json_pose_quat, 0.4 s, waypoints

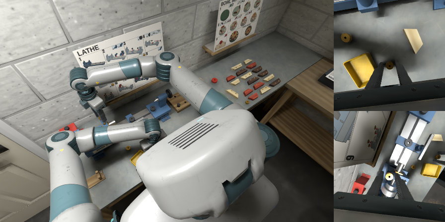R 621 78 199, 0 0 -100, -96 -26 0, 38. L 380 -79 21, 0 0 -100, 0 -100 0, 39. Base. Camera 49 83 926, 47 -34 -82, -57 -82 1
{"right": {"position": [0.621, 0.078, 0.199], "rotation": [0.001, 0.795, -0.607, 0.001], "gripper": 0.038}, "left": {"position": [0.380, -0.079, 0.021], "rotation": [0.002, 1.000, -0.001, -0.001], "gripper": 0.039}, "base": [0.000, 0.000, 0.000]}

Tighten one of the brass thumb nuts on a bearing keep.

{"right": {"gripper": 0.033}}
